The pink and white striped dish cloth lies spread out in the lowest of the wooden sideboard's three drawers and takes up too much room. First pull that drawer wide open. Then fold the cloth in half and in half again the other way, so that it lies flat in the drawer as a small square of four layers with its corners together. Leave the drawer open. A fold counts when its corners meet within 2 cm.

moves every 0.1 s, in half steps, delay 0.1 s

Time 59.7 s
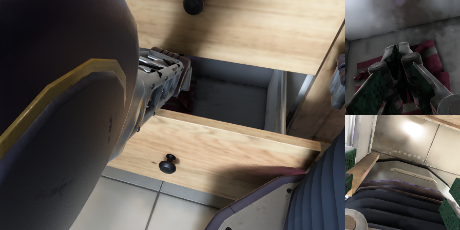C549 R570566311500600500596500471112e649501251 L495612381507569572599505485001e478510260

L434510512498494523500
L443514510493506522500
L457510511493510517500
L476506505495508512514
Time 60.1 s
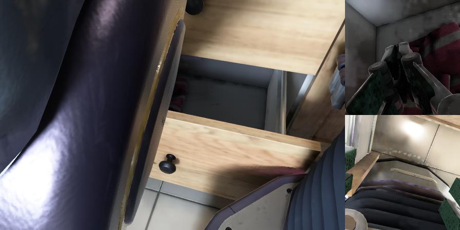C549 R570566311500600500596500471112e649501251 L482615384495571570597520486001e483511263

L490500504498504507512
L497496500
hold
L497496500
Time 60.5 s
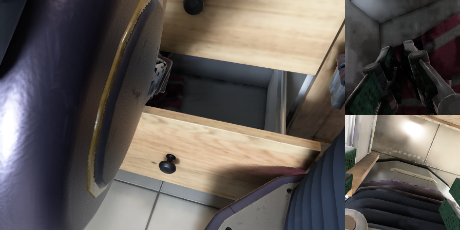C549 R570566311500600500596500471112e649501251 L479616385494572569596524483014e481510266

L491494502503498503500
L483494504504498507500
L480494504502498509500
L480494504502496509500
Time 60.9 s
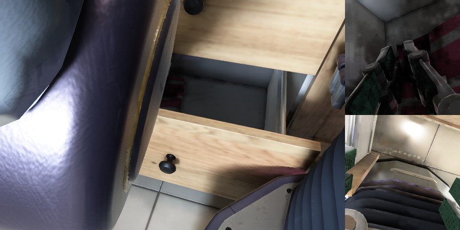C549 R570566311500600500596500471112e649501251 L477615386491571570595527484014e483511266

L489502502
L500510500
L500506500
hold
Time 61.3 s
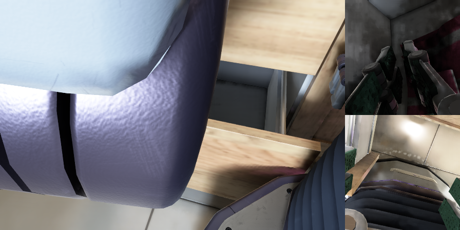C549 R570566311500600500596500471112e649501251 L475616386488570571594530486013e486511268

L497494497
L497486497
L500480497502496493500
L503476492503494485500
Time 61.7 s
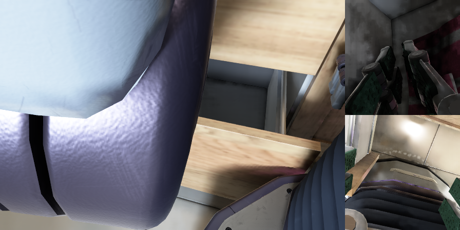C549 R570566311500600500596500471112e649501251 L475615386488570570595529487014e485511267

L504476465497494484500
L505478435490496485540
L508480424480504489540
L511482430475514493540
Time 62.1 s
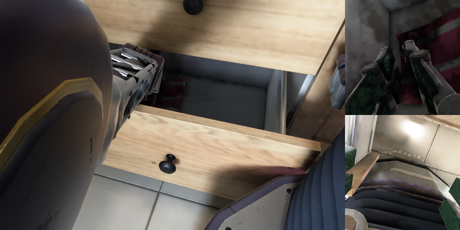C549 R570566311500600500596500471112e649501251 L476611376494575566598518489022e477511256

L512488447478516496540
L511492464483512496525
L507494483492508497500
L502496496
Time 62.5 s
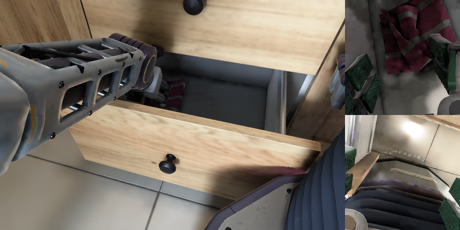C549 R570566311500600500596500471112e649501251 L478609366502584555597512478075e462505251

hold
hold
hold
hold
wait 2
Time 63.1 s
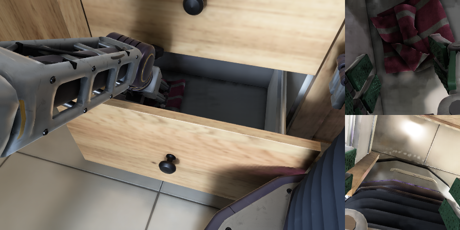C549 R570566311500600500596500471112e649501251 L478609366503584554597512477075e460505251

Le495498504
Le487494509
Le481490514
L502496499500500500515e479488516
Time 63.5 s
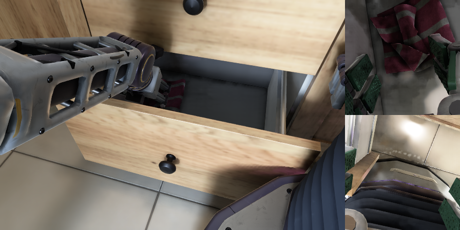C549 R570566311500600500596500471112e649502251 L478609366503584555597512477075e459504252

L507494502503498500500e495496507
L518490506509494498500e518508490
L525488505512486495500
L525492502511478491500
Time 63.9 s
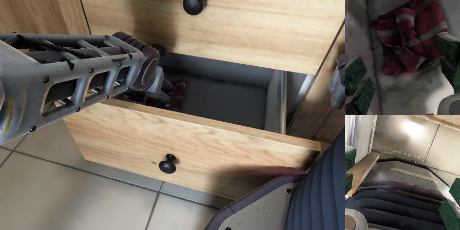C549 R570566311500600500596500471112e649501251 L480608366502582557597511479090e458503253

L524496497508472488500
L519496494507468486500
L515496493504466483500
L512498492501466483500
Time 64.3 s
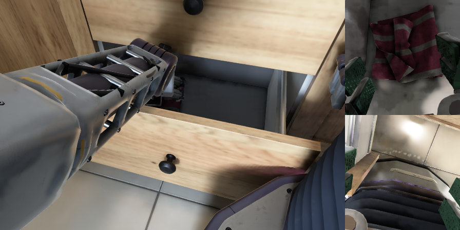C549 R570566311500600500596500471112e649501251 L485608367498579562600503499090e471509246

L512496492501466483500
L512496490500466484500
L511498485500466487500
L511498482496466490500
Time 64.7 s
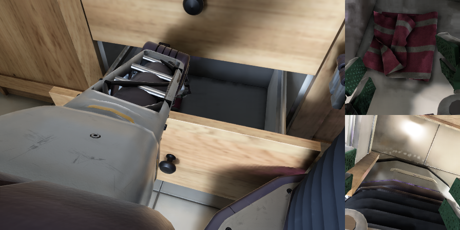C549 R570566311500600500596500471112e649501251 L488607365493579561596490525090e484512242

L512496477492468497500
L515496471487470503500e564502495
L515498471485478507500e541500499
L509496477485488510500e520500504
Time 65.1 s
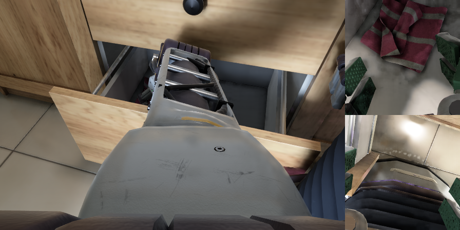C549 R570566311500600500596500471112e649501251 L490607360482583553587488547090e499512240

L505494485489496509500e507500505
hold
hold
L500498500
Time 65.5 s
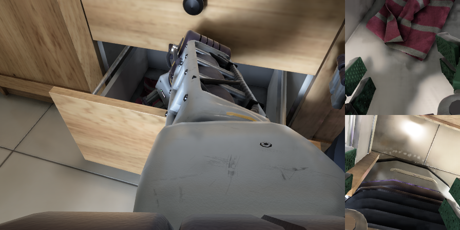C549 R570566311500600500596500471112e649501251 L492607357475585546585497553090e501512240

hold
hold
L498498507505502496470
L495498515509504492500
L488500523512512492500
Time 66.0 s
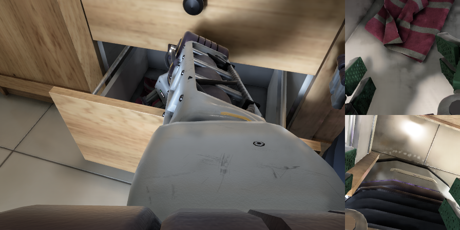C549 R570566311500600500596500471112e649501251 L491608358477585548585494552086e501512240

L487500527513522494500
L487500525510528499500
L486498520505532503500
L489496518502536509500
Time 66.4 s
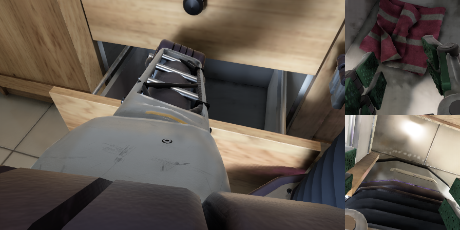C549 R570566311500600500596500471112e649501251 L489608363488581557593489536060e491512241

L489498512499536511500
L491500508499534511500
L491498508499534511500
L488498508499534511500
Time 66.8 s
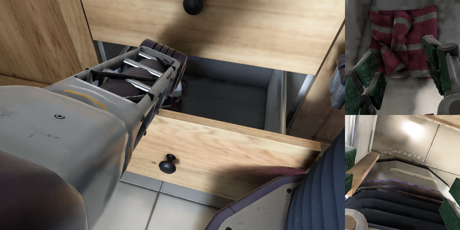C549 R570566311500600500596500471112e649501251 L486609365496581559599497511060e477510245

L488498508501536510500
L489504512499536508500
L493508522500534506500
L498518544504526499500
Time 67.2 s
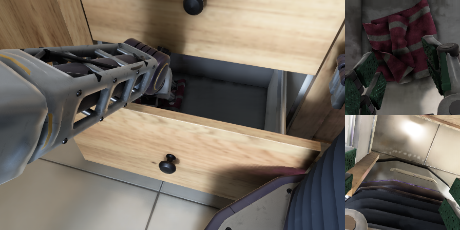C549 R570566311500600500596500471112e649501251 L484610368505581559599505485060e463506252

L504528560505518493500
L509524559505508493500
L507512542
L509504519
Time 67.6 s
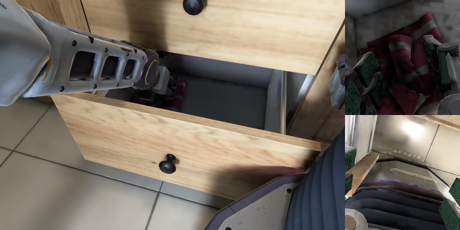C549 R570566311500600500596500471112e649501251 L484616379514579560597503474060e460502271

hold
hold
hold
hold
L498498504500500500497
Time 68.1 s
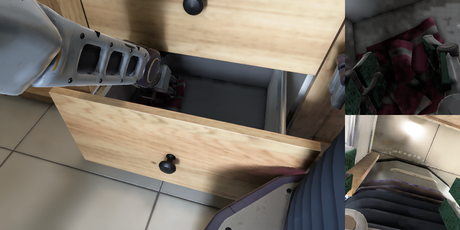C549 R570566311500600500596500471112e649501251 L485617381514579560597503474060e462502274

L494498508502500499490
L490494506
L487494503500500500492
L486494502
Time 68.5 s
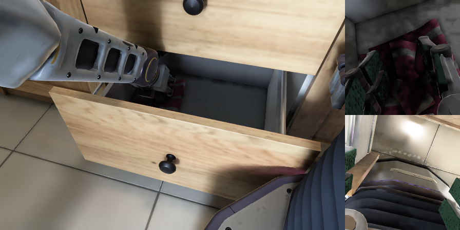C549 R570566311500600500596500471112e649501251 L484617382514578561597502474050e461501276

L487494503500500500490
L490494501
L490492504
hold
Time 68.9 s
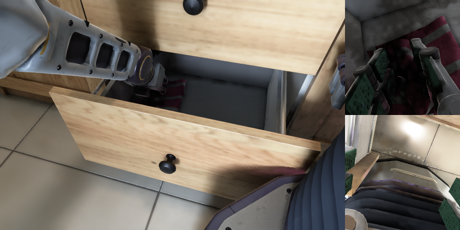C549 R570566311500600500596500471112e649501251 L481617383514578560597502474032e459500278

hold
L500496497
hold
hold
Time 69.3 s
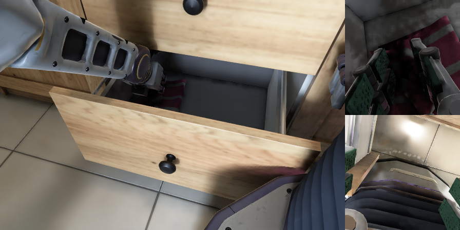C549 R570566311500600500596500471112e649501251 L480616383514579560597502474032e459499278

hold
L496496501504500502497
L491494502505500503492
L490494501
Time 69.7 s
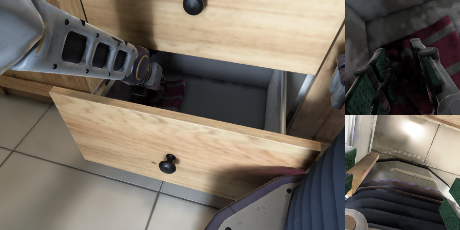C549 R570566311500600500596500471112e649501251 L479616383514578562597503474025e459499278

L491490502503498503497
L490490504502498506500
L492492499501498504500
L493494501
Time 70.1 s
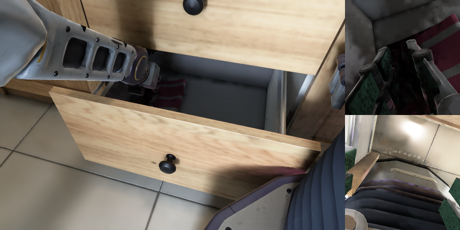C549 R570566311500600500596500471112e649501251 L477615384511577563597506475020e460501275

hold
hold
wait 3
L500494503504498507495
L497494505507496515500
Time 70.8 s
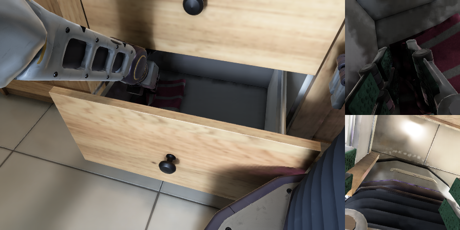C549 R570566311500600500596500471112e649501251 L477615384510577563597507476020e460501275

L494498502507494518495
L490500501507492520500
L489502499504490520500
L490502498501492520500
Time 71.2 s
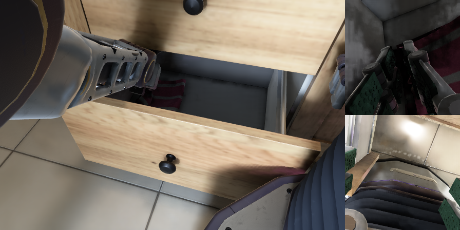C549 R570566311500600500596500471112e649501251 L476615385499574567596519480013e471507269

L494500500
hold
L500496500501498502500
hold
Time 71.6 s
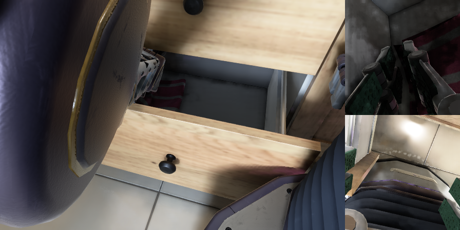C549 R570566311500600500596500471112e649501251 L474616385491574567595527483013e480510268

hold
hold
hold
hold
L500500500
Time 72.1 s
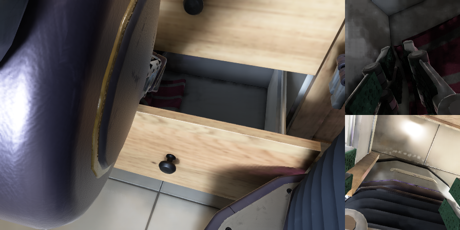C549 R570566311500600500596500471112e649501251 L474616385490573567595528484013e481510267

L500504497
L500502497
hold
L499492498
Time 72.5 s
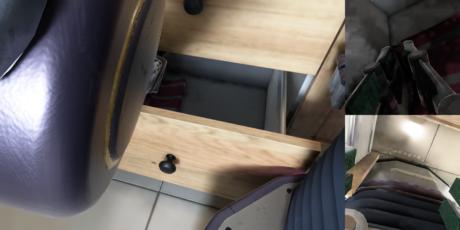C549 R570566311500600500596500471112e649501251 L474616385490573567595528484013e481510268

L499484498
L499476496502502496500
L503474492505504490505
L511482485505504488500
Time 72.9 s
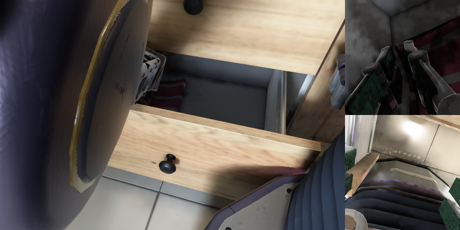C549 R570566311500600500596500471112e649501251 L474614385491573568595527484013e479510266

L517486483505504488516
L518486484504506486500
L515488484504506486523
L509492489503504492500
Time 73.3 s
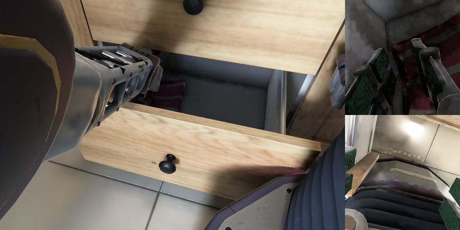C549 R570566311500600500596500471112e649501251 L477611381500571570597518481031e471508261

L505494496
hold
hold
hold
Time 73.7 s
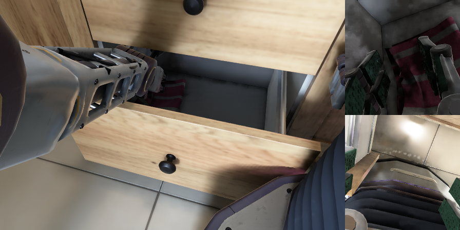C549 R570566311500600500596500471112e649501251 L479611380504570571597515480049e468507260

L500496500500500500460
L502496499500500500460
L502496499500500500460
L499496498500500500465
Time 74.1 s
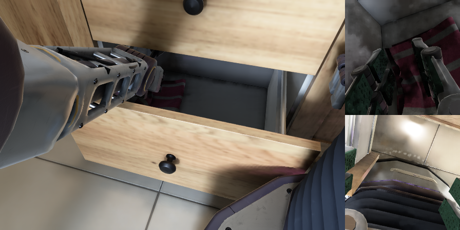C549 R570566311500600500596500471112e649501251 L479611380504571571597515480025e468507260

hold
hold
L508500506500502497500
L519506518498504491500
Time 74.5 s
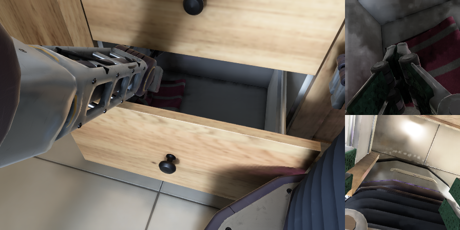C549 R570566311500600500596500471112e649501251 L479611380505571571597514479000e468507260

L523510530499504490500
L524514537503504492500
L517512541510502496500
L499506538514496507500
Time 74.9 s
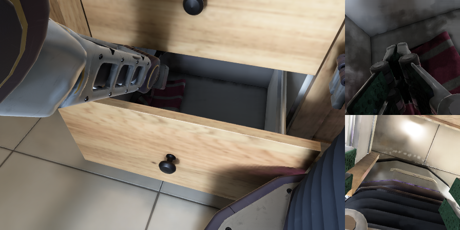C549 R570566311500600500596500471112e649501251 L483614387511569572597509477000e467505271

L487504527512494514500
L478504514509492516500
L469500511507492518500
L471500506506492516500
